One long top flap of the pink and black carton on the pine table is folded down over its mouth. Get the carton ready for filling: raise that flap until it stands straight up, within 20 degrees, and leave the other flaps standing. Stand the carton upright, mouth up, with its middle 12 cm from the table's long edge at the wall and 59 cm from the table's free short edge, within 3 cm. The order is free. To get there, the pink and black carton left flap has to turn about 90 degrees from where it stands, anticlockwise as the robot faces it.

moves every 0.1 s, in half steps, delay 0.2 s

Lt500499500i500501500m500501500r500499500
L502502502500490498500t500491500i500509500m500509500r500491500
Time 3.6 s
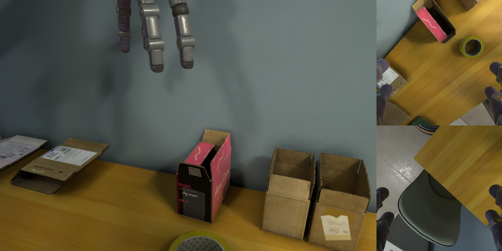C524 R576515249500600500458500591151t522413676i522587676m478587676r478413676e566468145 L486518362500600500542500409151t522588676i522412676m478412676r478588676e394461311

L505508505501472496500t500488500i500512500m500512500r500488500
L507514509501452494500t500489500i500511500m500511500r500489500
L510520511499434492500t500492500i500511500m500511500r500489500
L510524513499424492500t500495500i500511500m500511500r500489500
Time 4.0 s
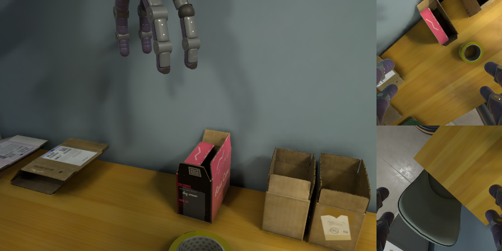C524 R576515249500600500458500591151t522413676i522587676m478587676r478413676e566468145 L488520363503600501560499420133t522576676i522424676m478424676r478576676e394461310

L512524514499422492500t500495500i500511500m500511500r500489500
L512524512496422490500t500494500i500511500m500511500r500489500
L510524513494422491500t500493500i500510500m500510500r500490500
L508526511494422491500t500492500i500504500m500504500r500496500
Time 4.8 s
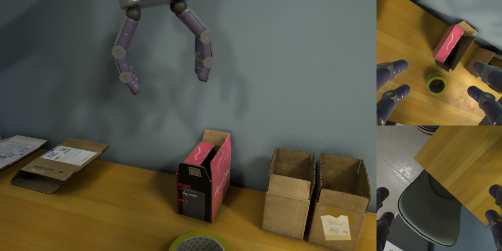C524 R576515249500600500458500591151t522413676i522587676m478587676r478413676e566468145 L493532368513599503595486530098t522560676i522443676m478443676r478557676e395458309

L505528507491422491500t500496500i500505500m500505500r500495500
L507528507489422492500i500496500m500496500r500504500
L505528507487424492500m500497500r500503500
L505530507487424492500
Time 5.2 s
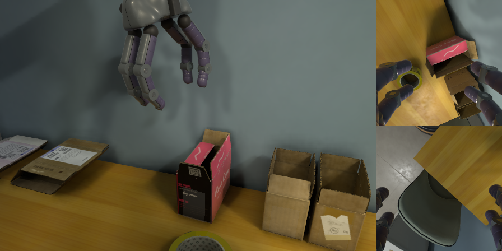C524 R576515249500600500458500591151t522413676i522587676m478587676r478413676e566468145 L494538370518598504559486580090t522557676i522448676m478448676r478552676e397454308

L505528505487422492500i500498500m500498500
L505528505485422492500
L505530503485424492500
L505530503485424494500
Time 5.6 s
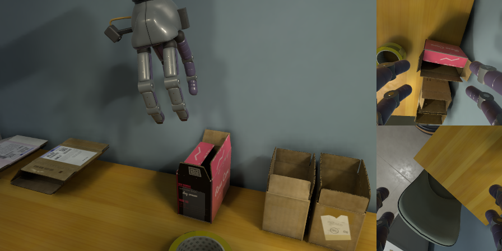C524 R576515249500600500458500591151t522413676i522587676m478587676r478413676e566468145 L496545372521598504495497600092t522556676i522445676m478445676r478555676e400451308

L503530504485424494500
L503530504485424492500
L503530504483422493500
L503526504483430495500
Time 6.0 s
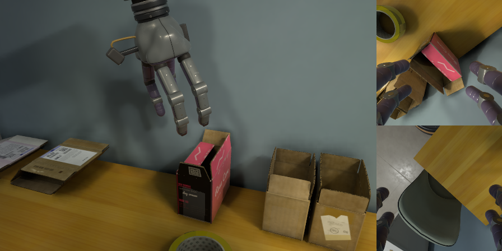C524 R576515249500600500458500591151t522413676i522587676m478587676r478413676e566468145 L497552373522597505445508583092t522556676i522445676m478445676r478555676e404448308

L502522502487442496500
L500516502491454497500
L500512500493468497500
L500508498496482499500
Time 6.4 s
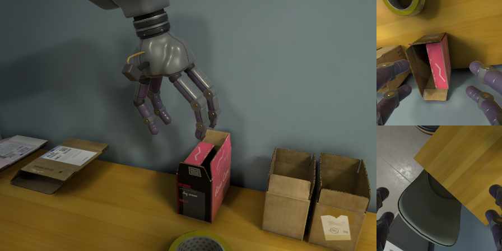C524 R576515249500600500458500591151t522413676i522587676m478587676r478413676e566468145 L497557374523597506414517548092t522556676i522445676m478445676r478555676e409445308

L500502500498492500500
hold
hold
L502502500i500501500m500501500r500499500
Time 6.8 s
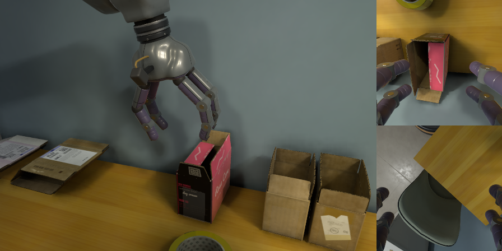C524 R576515249500600500458500591151t522413676i522587676m478587676r478413676e566468145 L497558374523597505410519540092t522556676i522445676m478445676r478555676e410445308

L507510505t500498500i500503500m500503500r500497500
L514522512i500504500m500504500r500496500
L514540514500502498500t500495500i500505500m500505500r500496500
L512558510i500505500m500505500r500495500
L505566505500500498500t500496500i500504500m500505500
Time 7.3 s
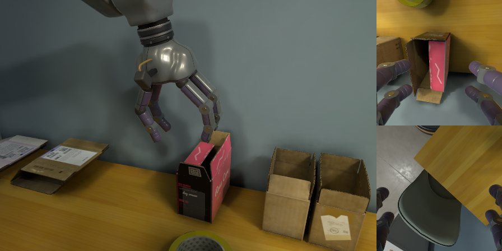C524 R576515249500600500458500591151t522413676i522587676m478587676r478413676e566468145 L499561375523597505410519540088t522554676i522447676m478447676r478552676e413449312

L500564502t500495500i500505500m500505500r500495500
L502552500499500496500t500495500i500504500m500504500r500496500
L502538498499500494500t500495500i500505500m500505500r500495500
L500528498t500495500i500505500m500505500r500495500
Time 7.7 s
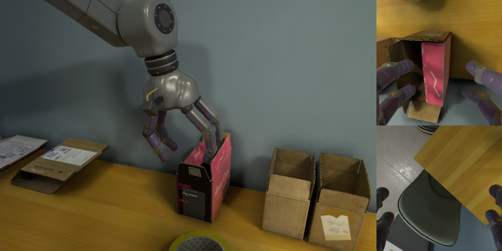C524 R576515249500600500458500591151t522413676i522587676m478587676r478413676e566468145 L501577377524597504411521540075t522548676i522454676m478454676r478547676e414457317

L496522501t500495500i500505500m500505500r500495500
L496516501503500504500t500495500i500505500m500505500r500495500
L498510500503498508500t500498500i500503500
L500506498506498509500t500497499i500504499m500504499r500496499
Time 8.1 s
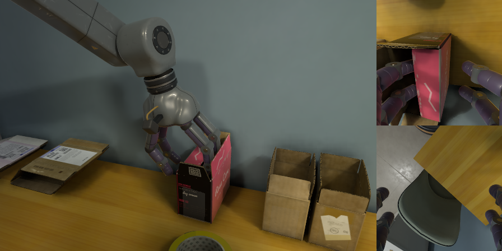C524 R576515249500600500458500591151t522413676i522587676m478587676r478413676e566468145 L500582377526597504411522540065t522542676i522458676m478458676r478542676e415459318

L500502498506498511500t500494500i500505500m500505500r500495500
L500498498504498514500m500505500r500495500
L502496498504498514500t500495500i500504500r500496500
L504496497506498513500t500495500i500504500m500505500r500495500
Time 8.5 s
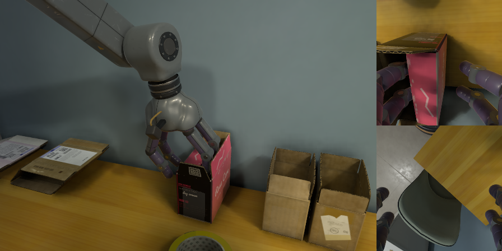C524 R576515249500600500458500591151t522413676i522587676m478587676r478413676e566468145 L500583377517598508409512540053t522536676i522464676m478464676r478536676e422455317

L504496497506498511500t500495500i500505500m500504500r500495500
L502496498504498512500t500495500m500504500
L502496498504500512500t500495500i500504500m500504500r500496500
L504494499506500511500t500495500i500504500m500504500r500496500
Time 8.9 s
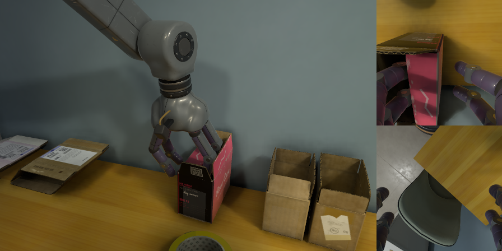C524 R576515249500600500458500591151t522413676i522587676m478587676r478413676e566468145 L500583376508599512408503539044t522531676i522468676m478469676r478531676e430451316

L506496497504498510500t500495500i500504500m500499500r500496500
L506496497503498508500i500504500r500496500
L502494498504498510500i500504500r500496500e518494497
L500492498504498512500t500498499m500505499
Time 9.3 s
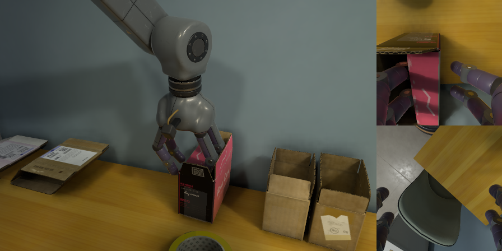C524 R576515249500600500458500591151t522413676i522587676m478587676r478413676e566468145 L501582376500599515408495538033t522524676i522473676m478471676r478527676e438448314

L500488500506498511500e519494495
L500486500504500510500t500498499e513496494
L502486500503500508500m500503500e512496496
L502486498503498508500t500499500e506496497
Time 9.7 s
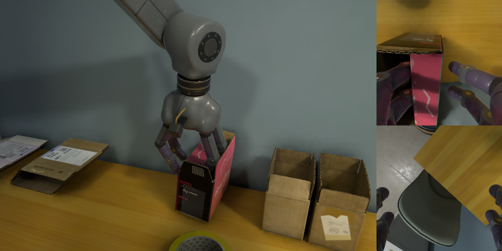C524 R576515249500600500458500591151t522413676i522587676m478587676r478413676e566468145 L500580376492598518408486536027t522522675i522476676m478474675r478524676e441447313

L502486498r500499499e500498500
R500500498 L502488500500500502500t500499500i500501499m500501500e492502501
L502488500t500502501i500500501m500501501r500500501e488502502
Lr500501501e492502501
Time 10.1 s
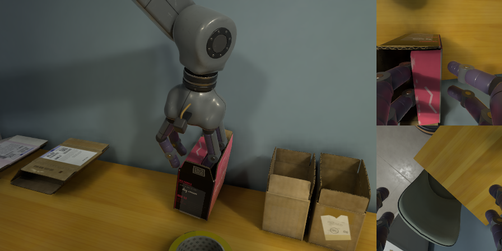C524 R576515249500600500458500591151t522413676i522587676m478587676r478413676e566468145 L501577376488597520408482535026t522521675i522476675m478475675r478523675e441447313

Li500500501
L500500500
hold
L500498500t500498500i500503500m500504500r500497500
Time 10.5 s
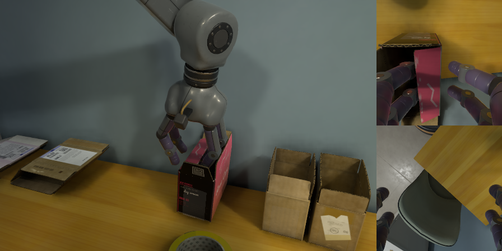C524 R576515248500600500458500591151t522413676i522587676m478587676r478413676e566468145 L501576376488597520408481536028t522523676i522476676m478476676r478524676e440447313

L500496500499500496500t500496499i500507498m500507498r500494498
L502494500497502492500t500491497i500514495m500513495r500487496
L500494500496502490500t500487495i500519492m500519492r500481493
L498496500496500488500i500515495m500515495r500485495
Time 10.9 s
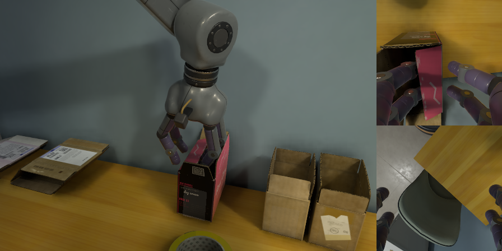C524 R577515248500600500458500591151t522413676i522587676m478587676r478413676e566468145 L501575376490598519408483536021t522520675i522480675m478480675r478520675e438447314

L496496501494502489500t500492497i500512496m500512496r500488495
L494494501494502489500t500494498i500507498r500490496
L494496503496502486500
L494498503496502488500t500493497
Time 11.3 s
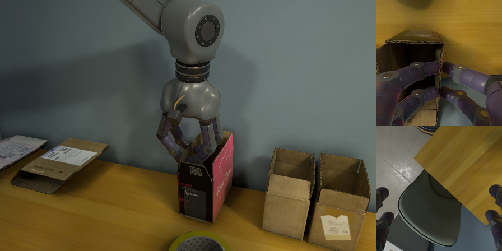C524 R576515248500600500458500591151t522413676i522587676m478587676r478413676e566468145 L501574376498599516408492538000t522512672i522494671m478492671r478509672e430449315

L494498501497502492500r500490495
L498496500t500494497
hold
hold
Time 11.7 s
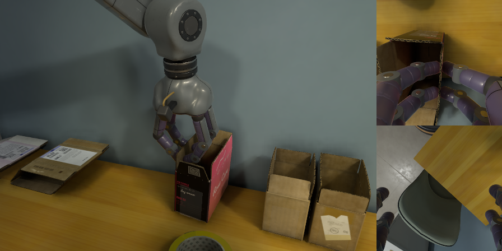C524 R576515249500600500458500591151t522413676i522587676m478587676r478413676e566468145 L500574376506599513408501539000t522511672i522494671m478492671r478509672e423451315

hold
L498500500
hold
hold
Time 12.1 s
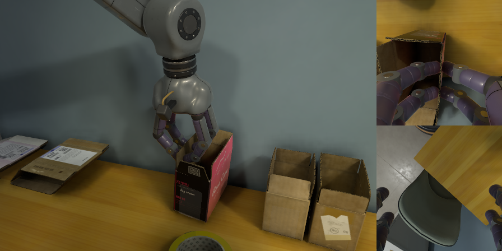C524 R576515248500600500458500591151t522413676i522587676m478587676r478413676e566468145 L500574376506599513408500539000t522511672i522494671m478492671r478509672e423451315

L498488498
L491476497
L475468494
L456468493
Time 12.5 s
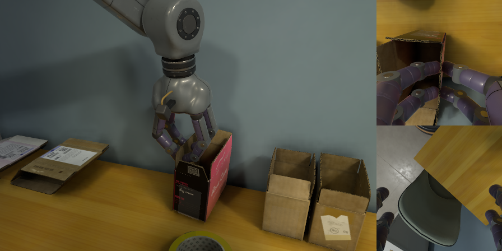C524 R577515249500600500458500591151t522413676i522587676m478587676r478413676e566468145 L499572376506599513408500539000t522511672i522494671m478492671r478509672e422450314

L438478490
L423490488
L418504491
L418516495
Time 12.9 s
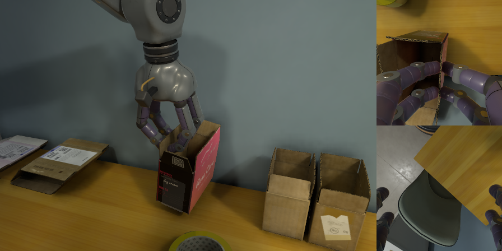C524 R576515248500600500458500591151t522413676i522587676m478587676r478413676e566468145 L488567375506599513408500539000t522511672i522494671m478492671r478509672e411445309

L431524497
L448528502
L464526504
L478522503
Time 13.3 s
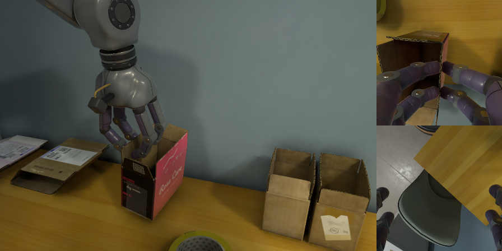C524 R576515248500600500458500591151t522413676i522587676m478587676r478413676e566468145 L470571374506599513408501539000t522511672i522494671m478492671r478509672e403445305

L486514504500498502500
L492508503
L496504501
hold
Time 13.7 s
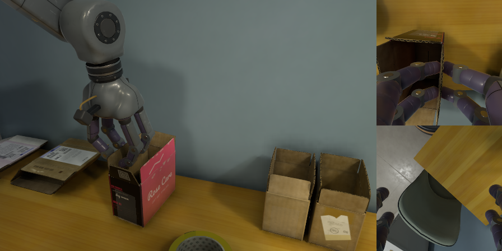C524 R576515249500600500458500591151t522413676i522587676m478587676r478413676e566468145 L467575375505599513408500538000t522511672i522494671m478492671r478509672e403446306

hold
hold
Lt500497499i500503499m500504499r500495498
Lt500501500i500501500m500501500r500499500
Lt500502500i500499500m500499500r500501500
